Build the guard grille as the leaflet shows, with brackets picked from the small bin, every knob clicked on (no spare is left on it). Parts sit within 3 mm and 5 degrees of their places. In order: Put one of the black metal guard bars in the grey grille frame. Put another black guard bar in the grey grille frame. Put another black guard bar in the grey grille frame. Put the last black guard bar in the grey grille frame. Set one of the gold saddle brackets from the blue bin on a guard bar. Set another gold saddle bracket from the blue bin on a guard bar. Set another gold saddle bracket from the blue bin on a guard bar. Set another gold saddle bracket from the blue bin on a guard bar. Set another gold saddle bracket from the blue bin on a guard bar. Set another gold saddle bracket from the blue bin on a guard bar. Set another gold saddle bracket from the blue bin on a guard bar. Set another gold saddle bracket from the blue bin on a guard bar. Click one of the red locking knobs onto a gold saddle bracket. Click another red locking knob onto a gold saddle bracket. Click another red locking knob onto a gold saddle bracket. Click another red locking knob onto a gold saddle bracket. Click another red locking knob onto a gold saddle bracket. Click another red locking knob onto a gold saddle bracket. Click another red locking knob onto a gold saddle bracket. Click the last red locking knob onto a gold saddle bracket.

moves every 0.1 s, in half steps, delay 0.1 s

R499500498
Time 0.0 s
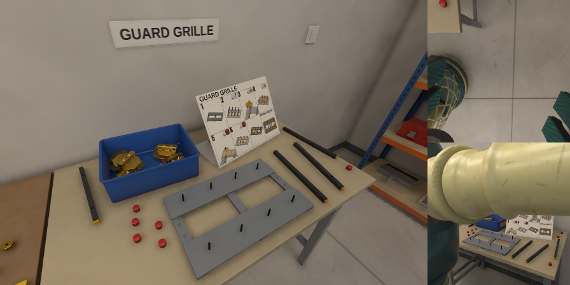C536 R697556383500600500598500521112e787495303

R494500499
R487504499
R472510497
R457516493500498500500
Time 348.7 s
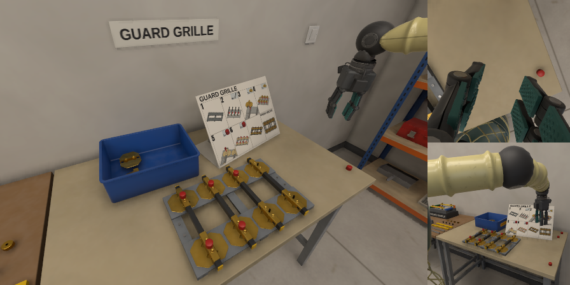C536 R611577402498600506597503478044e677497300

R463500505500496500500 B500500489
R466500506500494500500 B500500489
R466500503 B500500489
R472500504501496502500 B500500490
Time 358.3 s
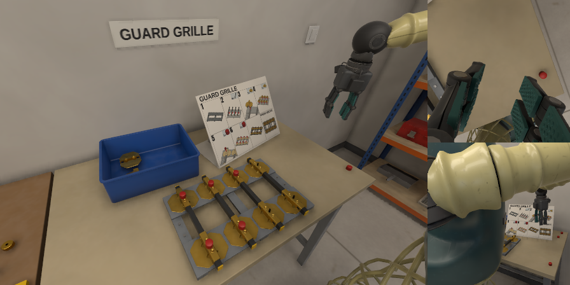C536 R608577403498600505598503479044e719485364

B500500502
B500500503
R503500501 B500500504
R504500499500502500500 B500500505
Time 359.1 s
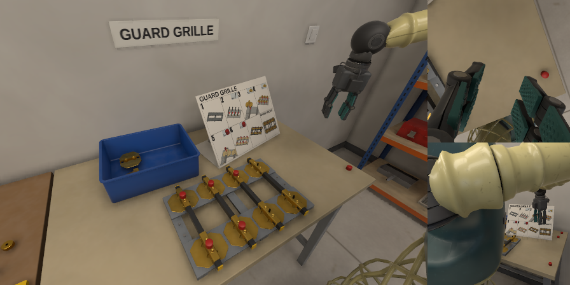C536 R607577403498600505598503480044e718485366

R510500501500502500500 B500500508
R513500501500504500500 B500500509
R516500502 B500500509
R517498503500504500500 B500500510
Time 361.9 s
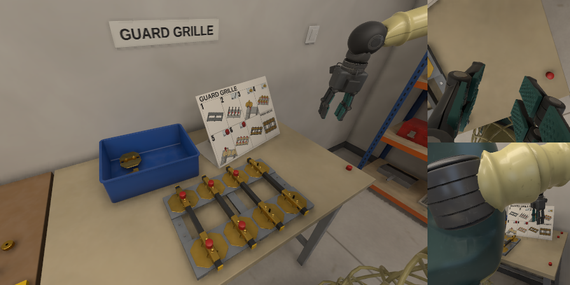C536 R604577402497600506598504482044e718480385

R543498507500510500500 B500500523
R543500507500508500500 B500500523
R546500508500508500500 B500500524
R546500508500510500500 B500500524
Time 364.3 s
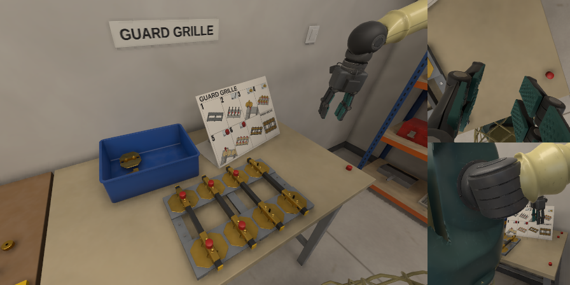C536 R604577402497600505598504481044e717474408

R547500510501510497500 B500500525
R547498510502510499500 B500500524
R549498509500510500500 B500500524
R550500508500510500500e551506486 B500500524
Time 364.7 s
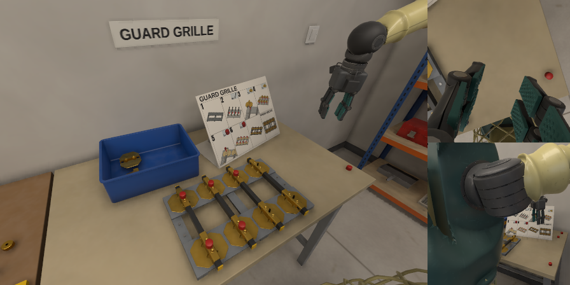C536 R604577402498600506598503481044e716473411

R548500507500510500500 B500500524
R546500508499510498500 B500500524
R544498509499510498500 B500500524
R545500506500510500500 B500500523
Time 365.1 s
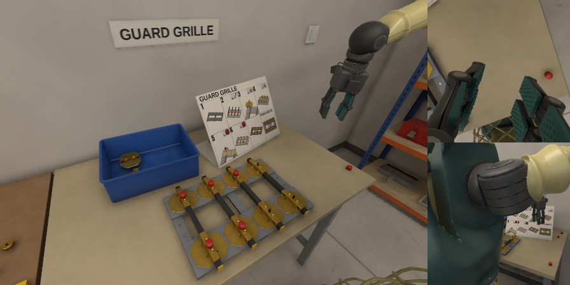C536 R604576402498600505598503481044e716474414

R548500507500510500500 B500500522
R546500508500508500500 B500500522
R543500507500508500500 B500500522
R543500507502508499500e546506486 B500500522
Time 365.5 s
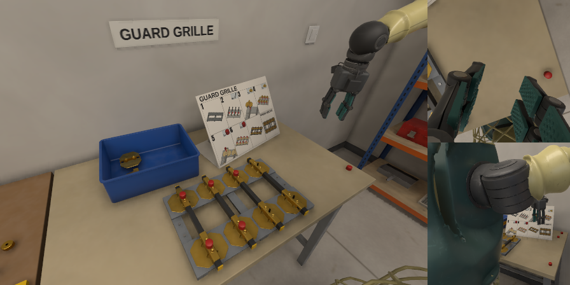C536 R605577402497600505598504481044e717474417

R542500509501510497500 B500500521
R540500507499510498500 B500500520
R542500506500508500500 B500500520
R542498506500508500500 B500500520
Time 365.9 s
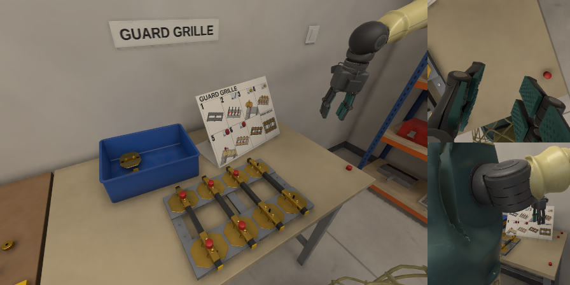C536 R606577402498600506598503481044e717475419

R538498506500508500500 B500500519
R536500507500508500500 B500500518
R538500506499508498500 B500500518
R538500506499508498500 B500500518
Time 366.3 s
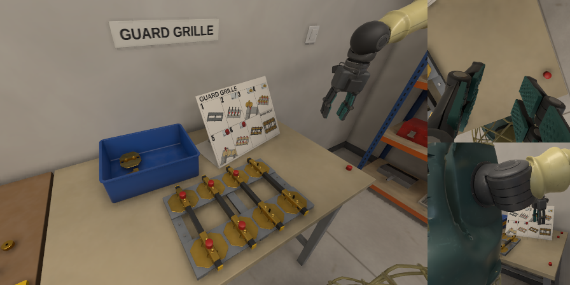C536 R606577402497600505598504480044e718476421

R535500506502508499500e540512488 B500500517
R534500504502506499500 B500500516
R534500504500506500500 B500500516
R532500505500506500500 B500500516
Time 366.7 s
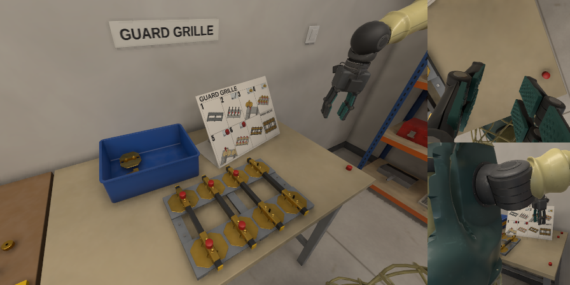C536 R607577402498600506598503480044e719478422

R529500505500506500500 B500500515
R529498505500506500500 B500500514
R529498505499508498500 B500500513
R528500503499506498500 B500500513
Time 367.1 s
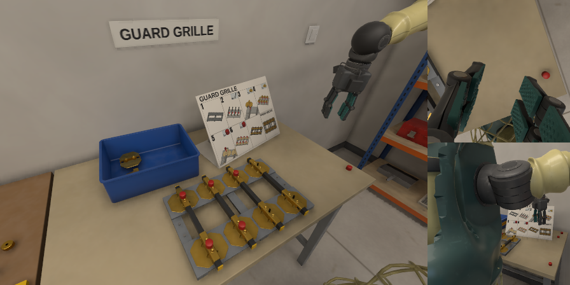C536 R607576403497600506598504480044e720479423

R526500502500506500500 B500500512
R524500503502506499500 B500500511
R524500503502504499500 B500500511
R521500503500504500500 B500500510
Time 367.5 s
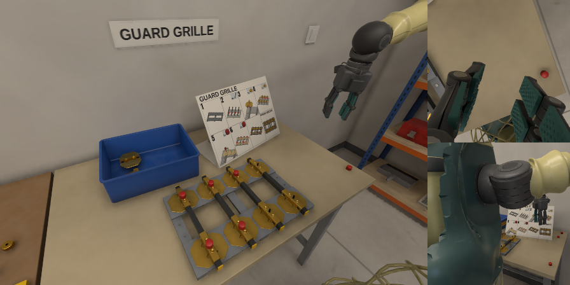C536 R608577403498600506598503479044e720481424

R519498504500504500500 B500500509
R521498503500504500500 B500500509
R518500502500504500500 B500500508
R516500502499504498500 B500500507
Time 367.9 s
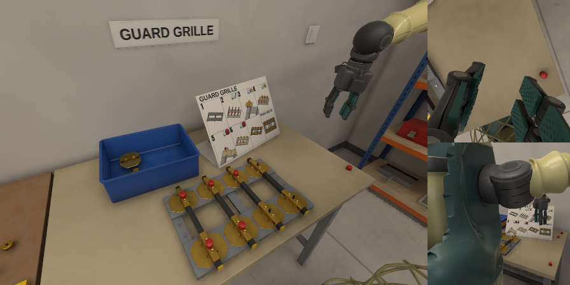C536 R609577403497600506598504478044e722482424

R516500502499504498500 B500500507
R514500500 B500500506
R512500500500502500500 B500500505
R510498501 B500500505
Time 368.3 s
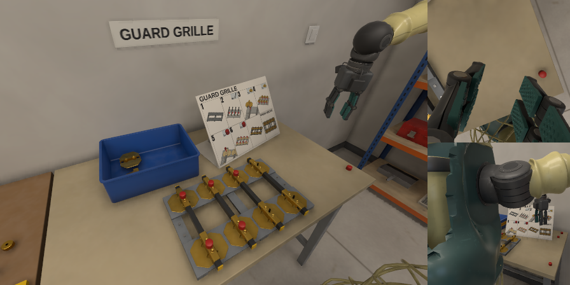C536 R609577403498600505598503478044e723483424

R508498502502502499500 B500500504
R508500502 B500500503
R507500500500502500500
R507500500 B500500501
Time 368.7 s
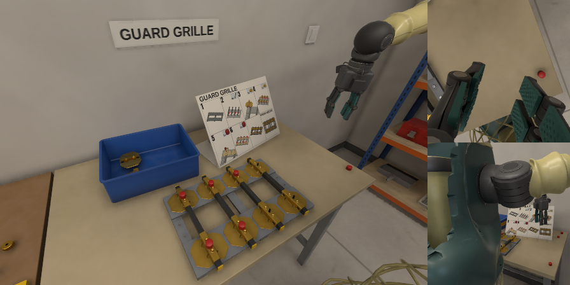C536 R610577403498600506598503478044e723484424

R506500501500502500500
R503500501
R502498499
R502498499
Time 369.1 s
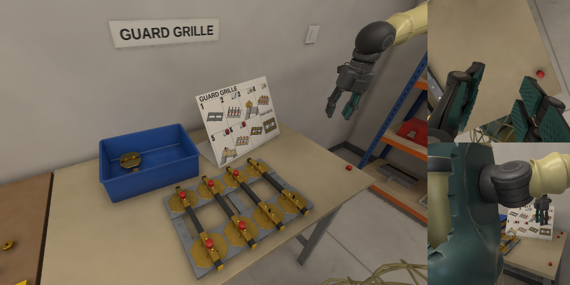C536 R611577403498600505597503477044e724484423

hold
hold
hold
R499502506500498500500
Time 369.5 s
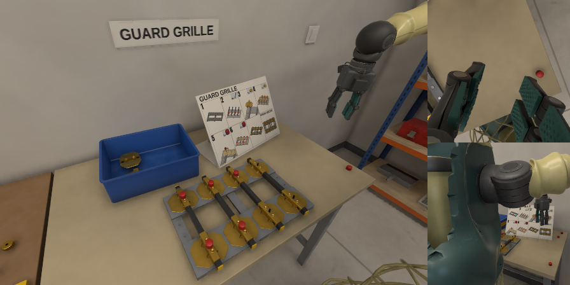C536 R611577403498600505597503477044e725484423

R500504512500496500500
R499508524500492500500
R498514537500488500505
R500518550499482498500
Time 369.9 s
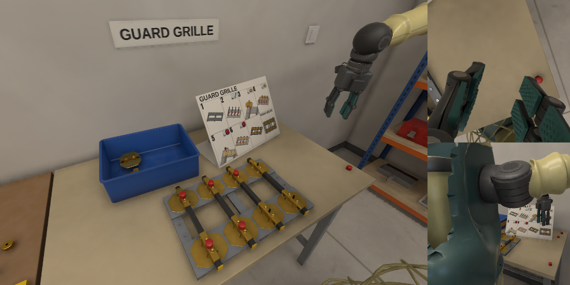C536 R611579408498600505598503483048e725485423

R500518562499478498500
R501520567499478498500
R500524569499478498500
R501526571500476500500
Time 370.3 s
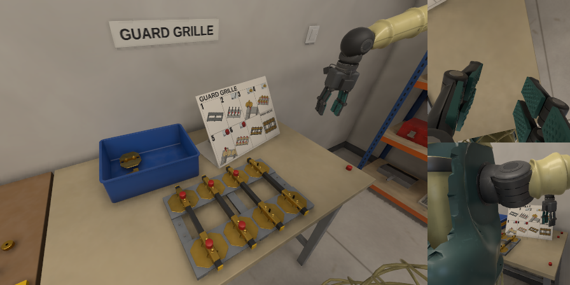C536 R611584425499600503600501502049e726487423

R501526571500476500500
R501524571500476500500
R497524569500476500504e488512508
R497524569499476498500
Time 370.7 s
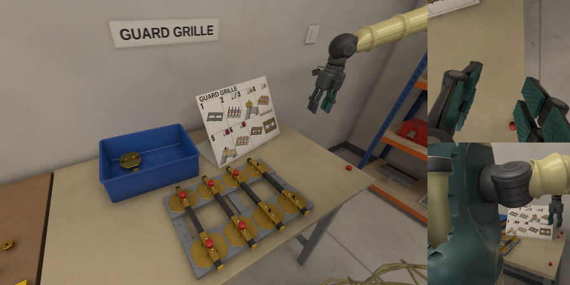C536 R611589438498600502598501518050e724489424

R498524570499476498500
R497524569502476499500
R494526564502478499500
R491526559500478500500
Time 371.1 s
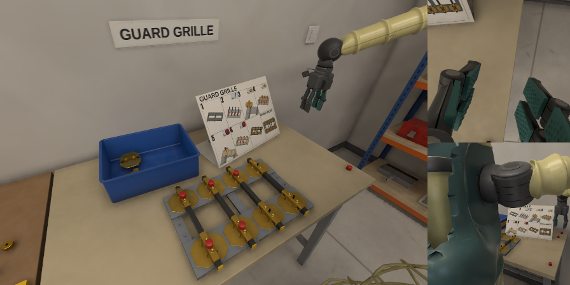C536 R611595454499600501594500535053e719490427

R489526555500480500500
R486524548500486500503
R480522539
R479522533502496499500
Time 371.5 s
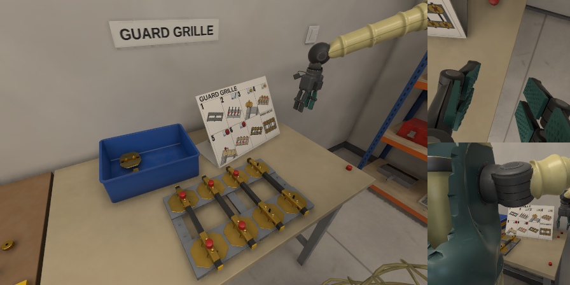C536 R607601465500600500589501545056e711491430

R478522531503496501496
R478524529
R478524529500498500500e467516512
R478524529500496500500
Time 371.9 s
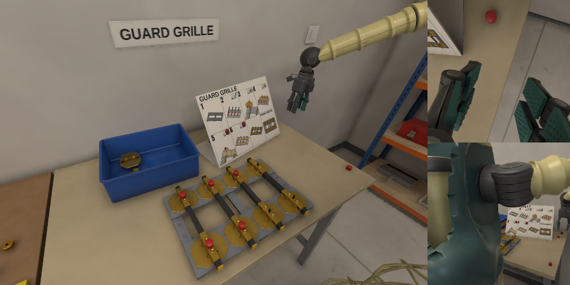C536 R603606471500600500588500547052e704494433

R477522530
R478520529502496499500
R480520525
R480518520501498502500
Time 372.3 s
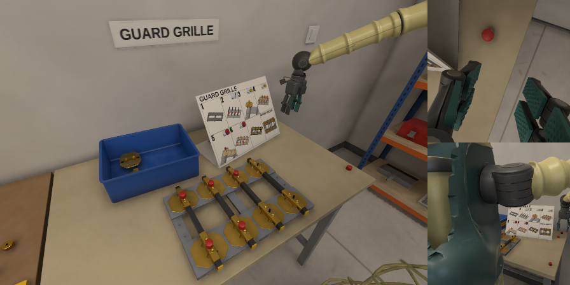C536 R598611478500600500587500549052e696497436

R483514518501498502500
R489508512
R492504505
hold
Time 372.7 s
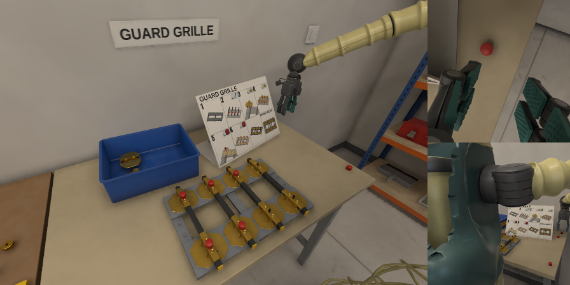C536 R596613481500600500586500550052e692498437

hold
hold
R497500499
R496504501
R494508502
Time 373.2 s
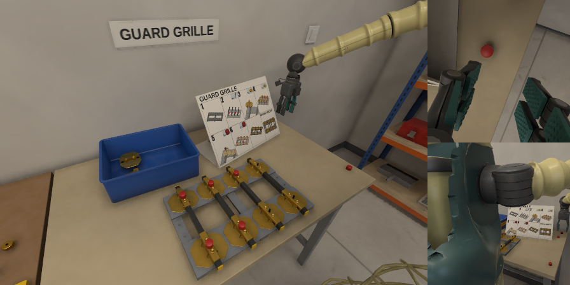C536 R595614481500600500586500550052e691498437

R492512505
R487518509
R483524511
R482528512
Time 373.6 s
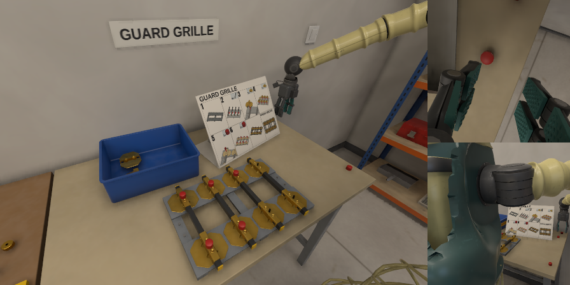C536 R593618483500600500586500550052e687501438

R481530510
R484528508
R487526506
R489526502
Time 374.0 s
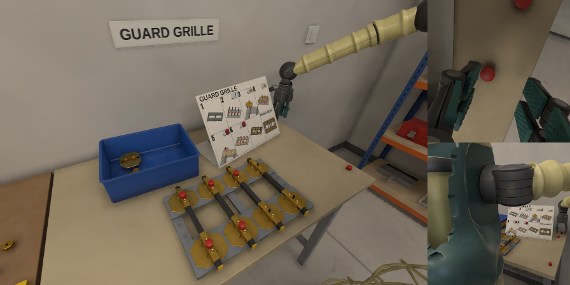C536 R589625485500600500586500550052e682505439

R492524498
R498522497
R501520497
R501518497
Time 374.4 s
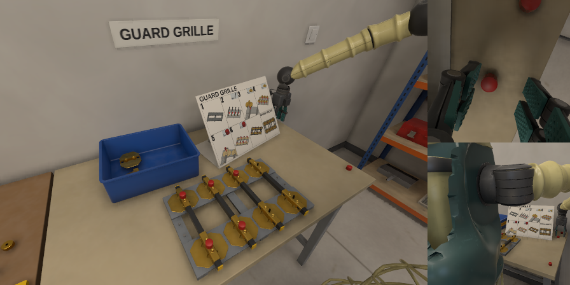C536 R589630485500600500586500550052e679507439

R499516498
R499512498
R499510498
R499506498
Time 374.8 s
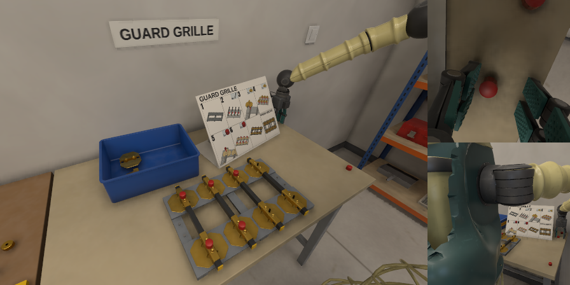C536 R588633485500600500586500550052e678509439

R500504500
R500500500
hold
hold
hold
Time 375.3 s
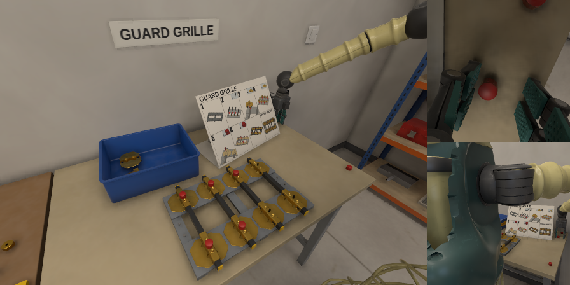C536 R588633485500600500586500550052e678509439

R499500498500500500488
hold
hold
R500498500
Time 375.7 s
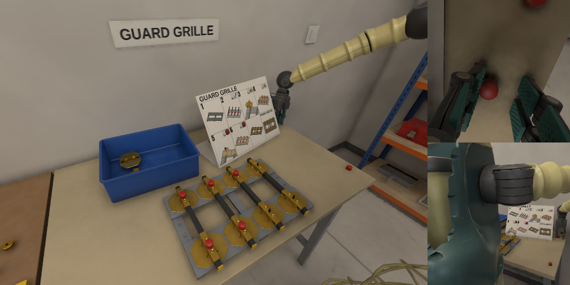C536 R588633485500600500586500550040e678509439

R500498500500500500491
hold
hold
hold
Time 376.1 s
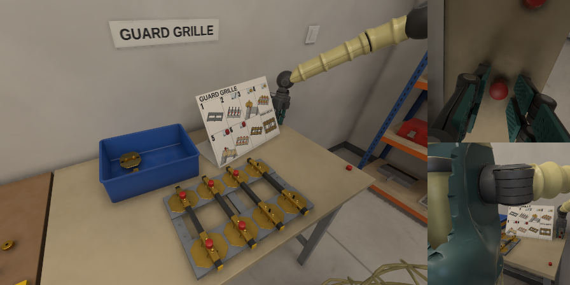C536 R589633485499600500586501550031e678509439

R499498498500500500492
hold
R499498498500500500477
hold
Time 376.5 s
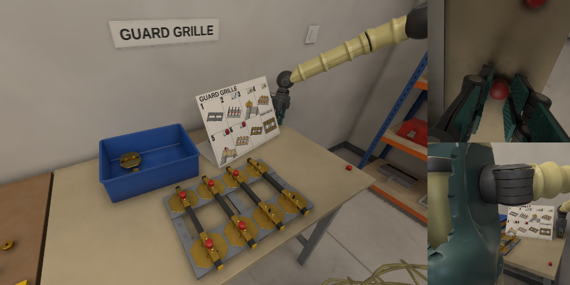C536 R588633485499600500586501550018e678509439

hold
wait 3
R502494499
R506488498
R509480499
